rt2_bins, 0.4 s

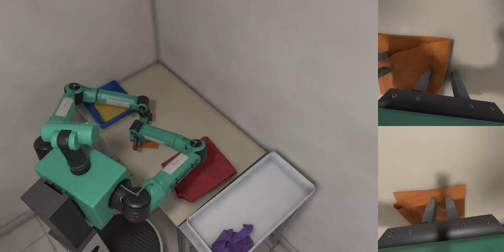R 499 105 18, 17 14 -97, -56 83 2, 20. L 611 155 13, -3 -2 -100, 89 45 -4, 45. Base. Camera -252 -698 1543, 52 33 -79, 53 -85 0

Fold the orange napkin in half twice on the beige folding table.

0 129 126 128 128 128 128 215 128 128 128 128 128 128 150 128 128 128
